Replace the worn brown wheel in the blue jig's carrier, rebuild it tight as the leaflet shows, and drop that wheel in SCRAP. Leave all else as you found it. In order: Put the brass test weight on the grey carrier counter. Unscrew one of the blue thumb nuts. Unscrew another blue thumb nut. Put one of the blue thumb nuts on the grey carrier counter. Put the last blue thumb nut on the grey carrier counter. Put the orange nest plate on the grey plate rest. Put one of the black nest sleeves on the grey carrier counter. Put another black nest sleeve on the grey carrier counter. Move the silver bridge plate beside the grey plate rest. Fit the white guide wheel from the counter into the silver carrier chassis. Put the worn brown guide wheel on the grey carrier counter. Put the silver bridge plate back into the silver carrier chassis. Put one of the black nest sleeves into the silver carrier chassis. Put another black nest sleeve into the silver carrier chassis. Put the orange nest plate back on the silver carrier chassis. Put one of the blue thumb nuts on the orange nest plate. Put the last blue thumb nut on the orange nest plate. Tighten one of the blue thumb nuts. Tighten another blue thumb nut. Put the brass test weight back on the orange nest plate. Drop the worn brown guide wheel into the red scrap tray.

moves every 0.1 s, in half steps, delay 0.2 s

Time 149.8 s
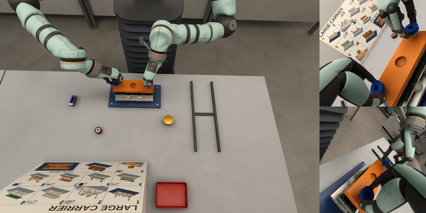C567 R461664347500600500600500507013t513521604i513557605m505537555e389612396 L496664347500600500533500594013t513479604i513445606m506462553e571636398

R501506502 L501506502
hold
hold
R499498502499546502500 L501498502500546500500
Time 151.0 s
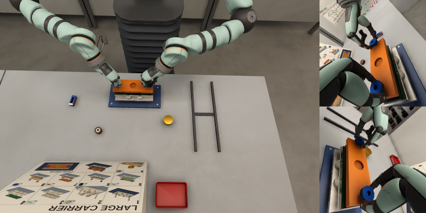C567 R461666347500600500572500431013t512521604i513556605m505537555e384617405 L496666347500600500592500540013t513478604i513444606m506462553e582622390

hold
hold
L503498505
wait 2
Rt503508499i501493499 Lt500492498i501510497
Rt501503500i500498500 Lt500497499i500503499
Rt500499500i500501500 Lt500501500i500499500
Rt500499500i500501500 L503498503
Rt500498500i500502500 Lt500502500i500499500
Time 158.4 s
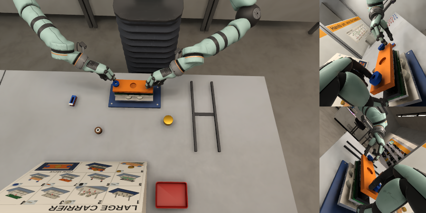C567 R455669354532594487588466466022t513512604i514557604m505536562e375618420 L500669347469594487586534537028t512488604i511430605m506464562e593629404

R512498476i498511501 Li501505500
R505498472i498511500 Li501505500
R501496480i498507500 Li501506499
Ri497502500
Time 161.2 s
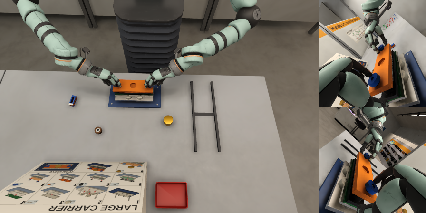C567 R457669348532594488588466467030t513512604i512572605m505536562e379620415 L499669349468594487586534537029t512488604i512428606m506464562e593629404

R480498505i501493500 L522498518i500505500
R480500513i501491500 L527498507i499507499
R484500523i502490500 L528498497i499508499
R492498529i503490500 L526498486i498509499
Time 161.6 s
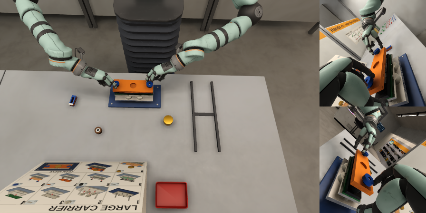C567 R453669347532594488588466466030t513512604i511572605m505536562e378620416 L502669354468594487586534537029t512488604i515428606m506464562e596629407

R508500533i503492499e489492511 L523498477i497509499
R520500528i503496500 L517500467i496505500
R526498513i500502500 L503502466i496500500
R524500504i499504501 L490500475i497497501
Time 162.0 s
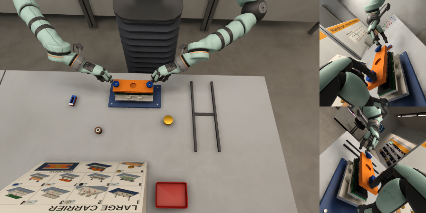C567 R451669353532594487588466466025t513512604i513562605m505536562e375618420 L506669351468594486587535536024t512488604i515438604m506464562e599626407

R522498495i498507501 L479498486i497496500
R521498489i498510501 L474498497i498496500
R516498479i497512501 L475498508i499494500
R507496473i497511500 L475498516i499493501
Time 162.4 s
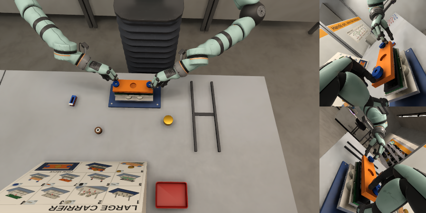C567 R457669354532594488588466467023t513512604i514559605m505536562e376618419 L504669346468594487586534537023t512488604i512439605m506464562e595626403

R499494479i497507499 L479496525i500496500
R497496495i499501499 L489494532i501500500
Ri501497500 L501494535i502502500
Ri501495500 L513496530i502505500
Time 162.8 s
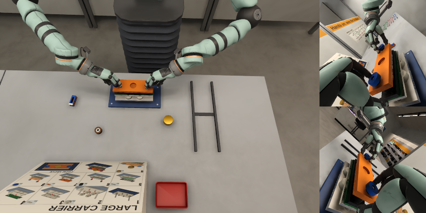C567 R458669348532594488588466467029t513512604i511571605m505536562e379619415 L499669348468594487586534537029t512488604i511429605m506464562e593628403

L523498521i502507500
Ri501493500 L529498508i501509500
Ri502493500 L530500497i500510500
Ri502493500 L530500487i499510500
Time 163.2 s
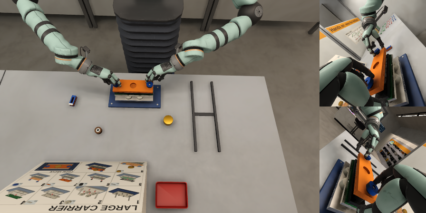C567 R458669349532594488588466466029t513512604i511571605m505536562e379620415 L501669354468594487586534537029t512488604i514428605m506464562e596629407

Ri502492500 L525500476i496511500
L515502467
Ri501492500 L497498472i498499500
Ri501493500 L484496481i499496500
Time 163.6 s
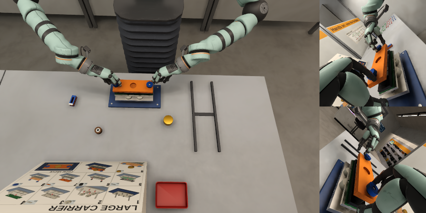C567 R459669349532594488588466466028t513512604i513568605m505536562e379620415 L506669351468594487587535536024t512488604i514438606m506464562e599626406

R497496505 L479496492i500495500
Ri500494500 L475496500
L473496507i500495500
L475496518i501494500
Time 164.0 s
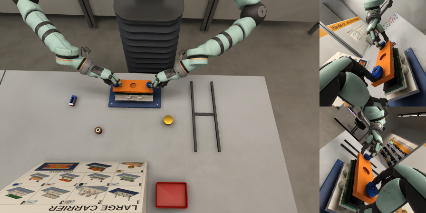C567 R459669349532594488588466467027t513512604i513566606m505536562e379620415 L504669346468594487586534537024t512488604i512438605m506464562e596626403

Ri500495499 L480494522
L490494516i503501500
hold
Li502504500
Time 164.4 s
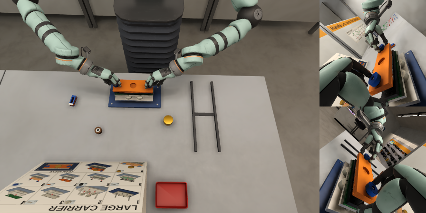C567 R459669349532594488588466467027t513512604i513567606m505536562e379619415 L499669348468594487586534537028t512488604i512429605m506464562e593628403

Li501505500
R494496498 L500498508i500506500
R486496490i501493499 L501498521i500507500
R478498490i500492499 L505498526i500508500
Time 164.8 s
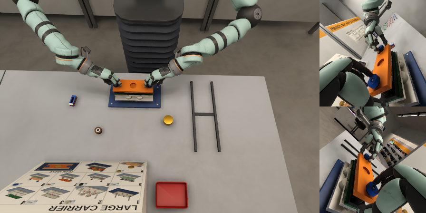C567 R458669349532594488588466467027t513512604i513567605m505536562e379620415 L499669348468594487586534537029t512488604i514429605m506464562e593628403

R474498497 L514498526
R474496505 L522498520i500511499
R477496517i502491499 L528498512i500512499
R486498523 L531498500i499512499
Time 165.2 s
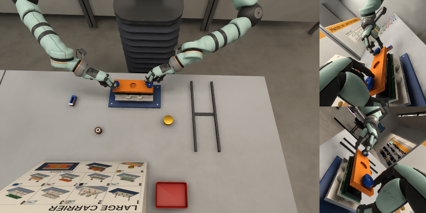C567 R454670346532594488588466466027t513512604i511566605m505536562e379620415 L500669353468594487586534537029t512488604i514428606m506464562e595629406

R497498526i501498500 L533498486i499510499
R506498522i500504501 L525500476
R513498520i499506501 L509498473i499497500
R521498516i499506501 L503496480i499493501
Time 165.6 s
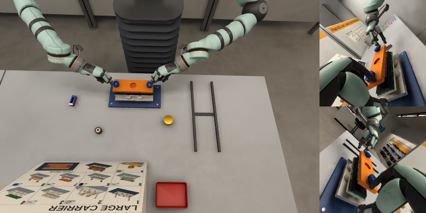C567 R451669351532594487588466467023t513512604i513559604m505536562e376619419 L506669352468594487587534537023t512488604i514441605m506464562e599626407

R526498511i500508501 L506496491
R529498501i500510501 L504498491
R530498489i499513501 L495498480i500497500
R525498478i499514501 L481498478i500499500
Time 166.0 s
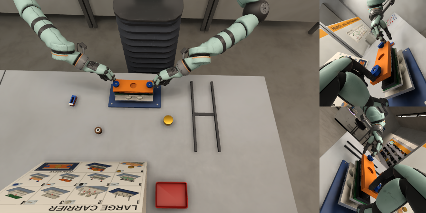C567 R454669354532594487588466467022t513512604i514558604m505536562e375619420 L507669348468594487587534537025t512488604i513435605m506464562e599624404

R512498470i498514500 L469498485
R505496472502500507500i497512500 L466496495502500494500
R507492481506500518500 L474492504507500483500
R510488484510502525500i496513500 L483490508511500474500
